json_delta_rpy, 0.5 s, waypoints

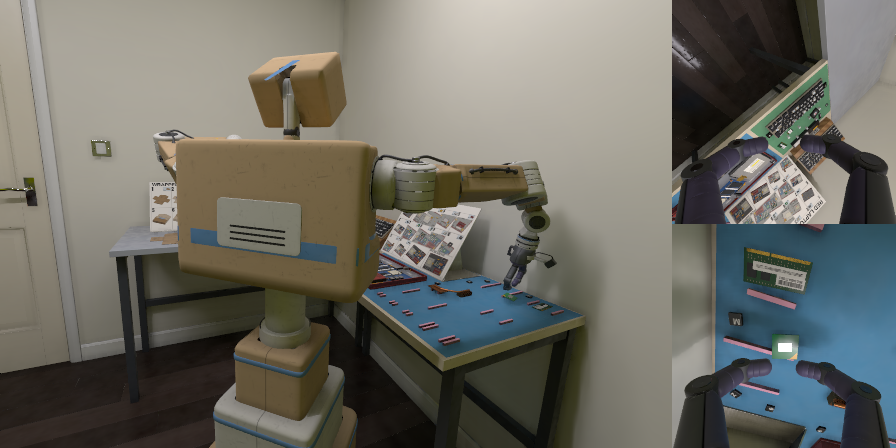R 440 -573 36, 14 12 -98, -86 51 -6, 24, tips 0 -21 131, 0 20 131. L 491 314 213, 62 -17 -77, 77 31 56, 32, tips 0 25 130, 0 -24 130. Base. Camera -626 -338 400, 93 32 -19, 33 -94 4

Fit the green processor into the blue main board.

{"right": {"position": {"x": -0.3, "y": -0.8, "z": -29.6}, "rotation": {"roll": -0.4, "pitch": -0.3, "yaw": -0.9}, "grip": 0.20, "thumb": {"thumb_x": 0.0, "thumb_y": 0.6, "thumb_z": -0.7}, "index": {"index_x": 0.0, "index_y": 0.1, "index_z": -0.1}}, "left": {"position": {"x": 0.1, "y": 0.0, "z": -0.1}, "grip": 0.26, "thumb": {"thumb_x": 0.0, "thumb_y": 0.4, "thumb_z": 0.0}, "index": {"index_x": 0.0, "index_y": -0.4, "index_z": 0.4}}}
